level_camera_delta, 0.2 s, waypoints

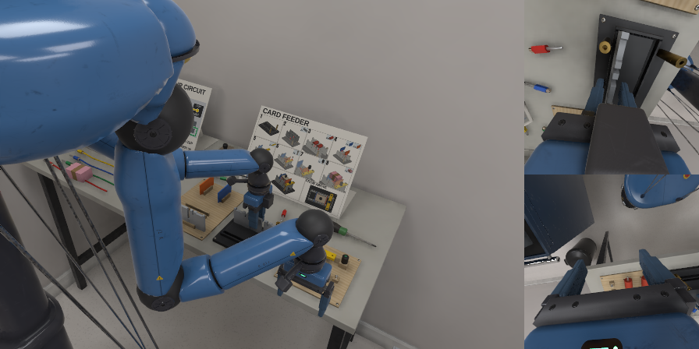R 132 724 546, 0 100 0, -86 0 50, 94. L 25 789 883, 0 100 0, -51 0 -86, 30. Base. Camera 855, 3 57 82, 100 -5 0

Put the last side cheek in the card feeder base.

R500500500 L481461504500500500500 B500499500
